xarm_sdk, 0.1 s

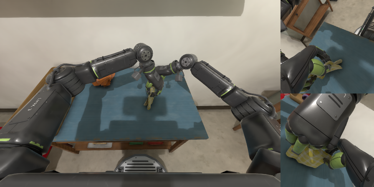R 538 -87 877, 5 15 -99, 34 93 16, 0, tips 16 41 123, 24 56 125, 6 55 125, -10 43 56, -22 42 51. L 446 -54 895, 9 24 -97, 33 91 25, 1, tips 16 -42 123, 23 -57 125, 6 -58 125, -10 -43 56, -22 -42 51. Base. Head 0 51. Camera 99 -1 1332, 62 0 -78, 0 -100 0
right.set_servo_cartesian([538.2, -87.3, 876.8, 170.8, 0.0, 159.8])
right.set_gripper_position(0)
right.move_thumb(15.6, 40.8, 123.3)
right.move_index(23.6, 56.2, 124.7)
right.move_middle(6.3, 55.4, 125.0)
right.move_ring(-10.0, 43.3, 55.7)
right.move_little(-21.9, 41.8, 50.8)
left.set_servo_cartesian([446.2, -54.0, 895.5, 165.4, 0.1, 160.0])
left.set_gripper_position(8)
left.move_thumb(15.7, -41.7, 122.6)
left.move_index(23.4, -57.4, 124.5)
left.move_middle(5.9, -57.8, 124.8)
left.move_ring(-10.1, -43.2, 55.9)
left.move_little(-22.0, -42.2, 50.9)
base.move(0.0, 0.0, 0.0)
head.move(0.1, 51.5)

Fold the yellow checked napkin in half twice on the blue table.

right.set_servo_cartesian([546.0, -64.4, 879.5, 172.4, 0.0, 159.8])
right.move_thumb(17.6, 56.7, 117.1)
right.move_index(22.0, 48.2, 121.7)
right.move_middle(5.5, 47.0, 120.6)
right.move_ring(-10.4, 42.9, 55.7)
right.move_little(-21.5, 41.7, 51.0)
left.set_servo_cartesian([455.1, -31.1, 898.3, 166.4, -0.1, 160.0])
left.set_gripper_position(0)
left.move_thumb(17.4, -54.7, 117.1)
left.move_index(21.8, -49.8, 121.6)
left.move_middle(5.5, -49.9, 121.1)
left.move_ring(-10.2, -43.4, 55.7)
left.move_little(-21.7, -42.2, 51.0)
base.move(0.1, 0.0, 0.0)
head.move(0.1, 51.4)
